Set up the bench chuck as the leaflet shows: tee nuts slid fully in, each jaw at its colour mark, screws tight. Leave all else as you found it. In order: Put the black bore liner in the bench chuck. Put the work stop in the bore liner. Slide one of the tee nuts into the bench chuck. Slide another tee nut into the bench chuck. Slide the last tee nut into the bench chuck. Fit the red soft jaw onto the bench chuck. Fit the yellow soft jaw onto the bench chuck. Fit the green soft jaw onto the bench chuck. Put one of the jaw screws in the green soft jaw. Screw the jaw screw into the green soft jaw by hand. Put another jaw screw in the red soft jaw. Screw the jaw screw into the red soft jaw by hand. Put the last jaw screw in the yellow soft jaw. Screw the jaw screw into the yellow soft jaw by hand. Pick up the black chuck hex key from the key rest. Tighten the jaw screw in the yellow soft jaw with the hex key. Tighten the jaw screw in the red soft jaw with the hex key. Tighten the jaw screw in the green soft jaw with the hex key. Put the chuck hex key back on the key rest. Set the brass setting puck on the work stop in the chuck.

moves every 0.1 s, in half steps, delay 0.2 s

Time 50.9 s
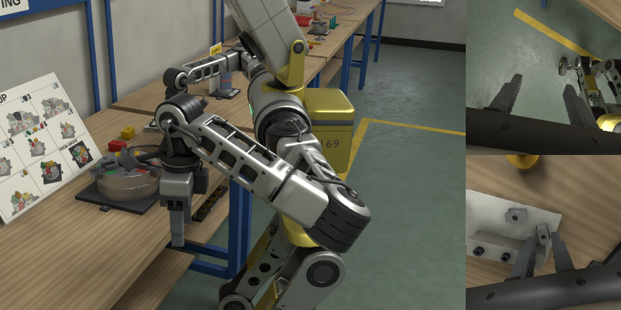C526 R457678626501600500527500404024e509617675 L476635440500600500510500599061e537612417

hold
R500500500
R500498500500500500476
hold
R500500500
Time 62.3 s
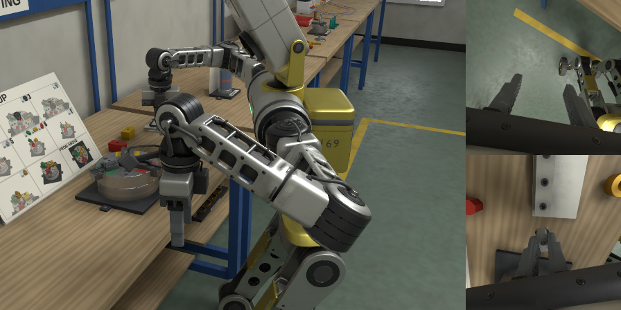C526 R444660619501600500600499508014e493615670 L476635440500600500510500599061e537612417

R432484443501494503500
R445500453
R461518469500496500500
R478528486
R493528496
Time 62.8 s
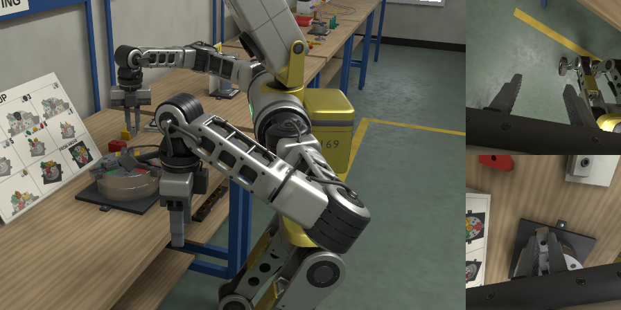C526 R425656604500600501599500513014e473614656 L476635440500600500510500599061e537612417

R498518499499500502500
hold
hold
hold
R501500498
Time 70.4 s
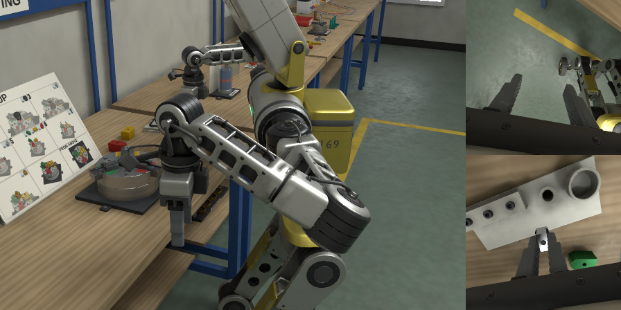C526 R467666653500600501534500594014e536612675 L476635440500600500510500599061e537612417

R488484400
R488482400
R489482398498502499500e399510490
R489484398e392502478 Le503494502
R488484400e389500469
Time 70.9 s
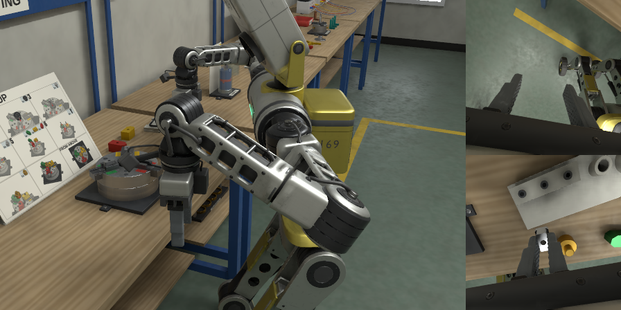C526 R464661627500600501534499594014e515615676 L476635440500600500510500599061e537612417

R488482400e386500458
R488482400e388496444
R488484400e398490434
R490484400499502502500
R489484398
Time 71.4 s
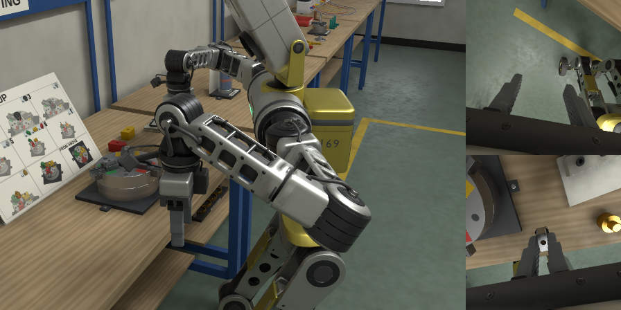C526 R460656599500600501535499594014e485615665 L476635440500600500510500599061e537611417

R488486400
R488494403
R489502406
R491516424498502499500
R494530445
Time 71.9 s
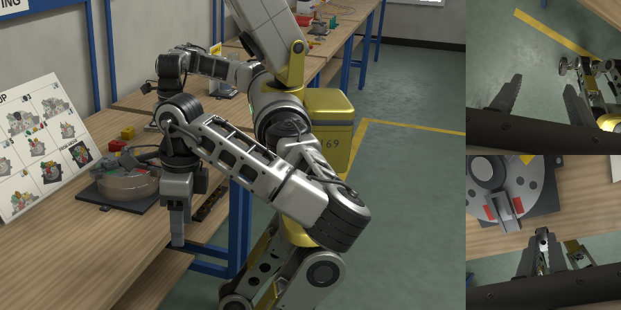C526 R457653573500600501536499593014e461612643 L476635440500600500510500599061e537611417

R497536472
R499530490
R501518498
hold
hold
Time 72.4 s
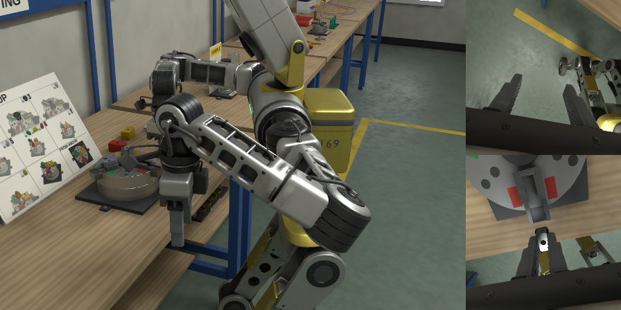C526 R456660560500600500537500593014e455615631 L476635440500600500510500599061e537611417

hold
R498502503
R495504504
R491504503
R488504504
R480504508
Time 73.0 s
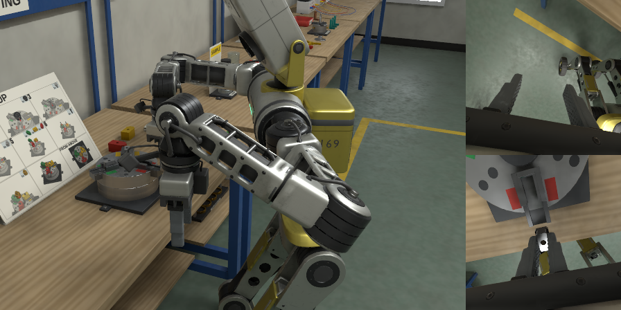C526 R455661560500600500537500593014e455616632 L476635440500600500510500599061e537611417

R473502511
R468500512
R468500512
R469500513
R469500513e503490509
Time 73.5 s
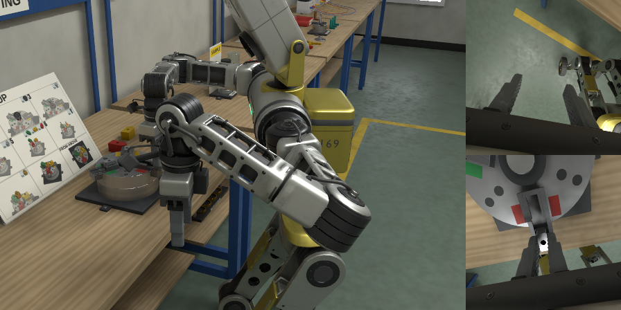C526 R449662562500600500537500593014e456617633 L476635440500600500510500599061e537611417

R467500514499500502500e504490508
R467500514e504498505
R473500511
R484500506
R493500503
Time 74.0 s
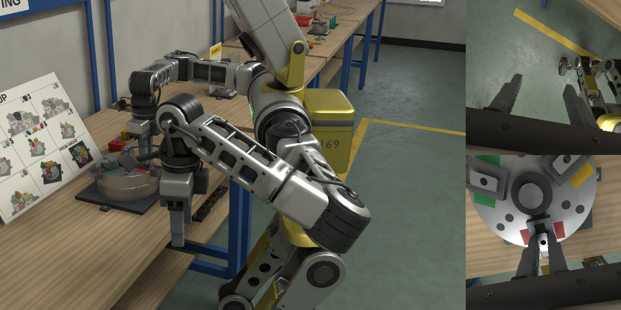C526 R441662566500600500537500593014e457616636 L476635440500600500510500599061e537612417

R496500502502500501500
hold
hold
R496500502502500501515
hold
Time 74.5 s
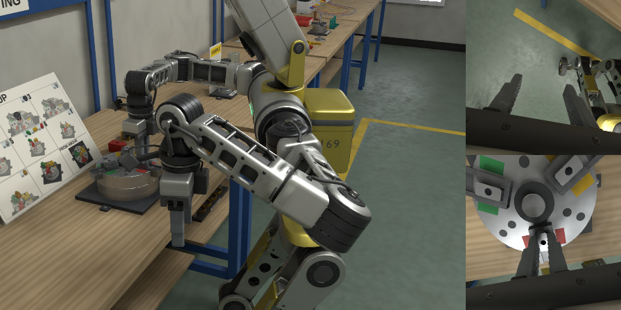C526 R439662567500600500537500593014e457616636 L476635440500600500510500599061e537612417

hold
hold
R501500498
hold
hold
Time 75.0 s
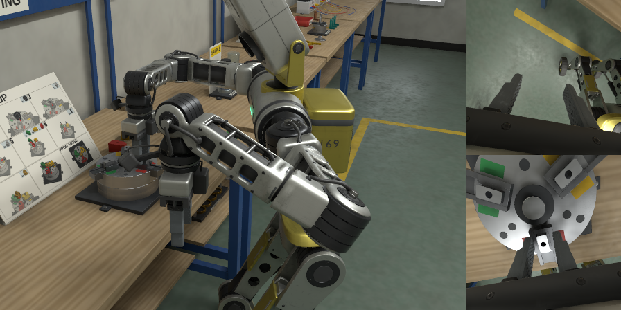C526 R438662567500600500537500593029e457616636 L476635440500600500510500599061e537612417

hold
R498488503
R495476511500500500521
R487472530
R477476552
R465486573
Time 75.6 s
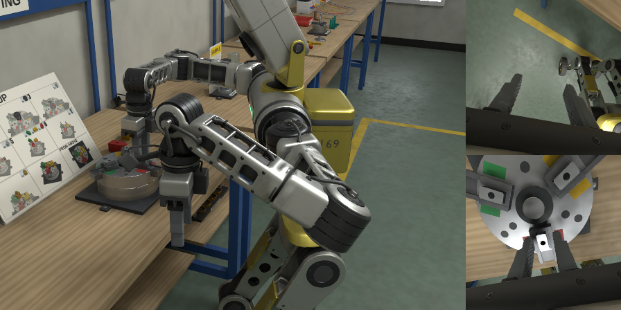C526 R438660568500600501536500593037e458615636 L476635440500600500510500599061e537612417

R459496586
R459502590
R459502593
R458506592500500500500
R459512590
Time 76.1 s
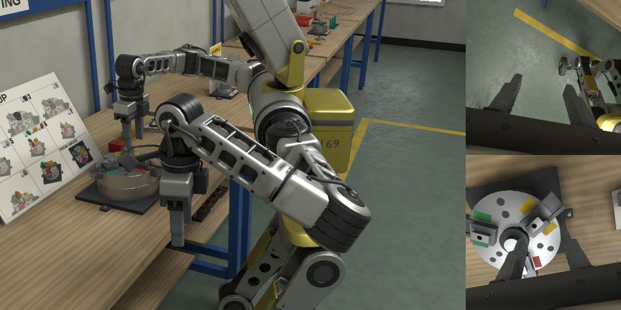C526 R429656587500600500536500593050e465614648 L476635440500600500510500599061e537612417

R460522589
R460528589
R460534589
R461536587
R460536584
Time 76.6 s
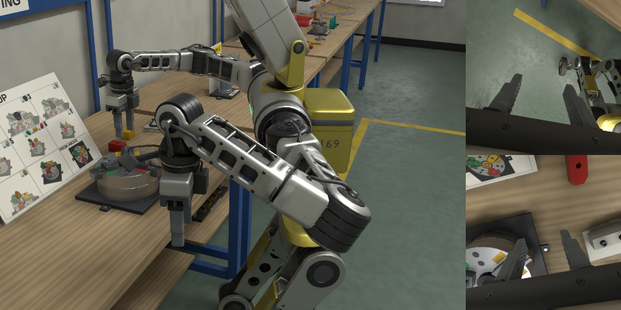C526 R418661612500600500536500593050e473616657 L476635440500600500510500599061e537612417

R464534579
R469530564
R479524546
R489512524
hold
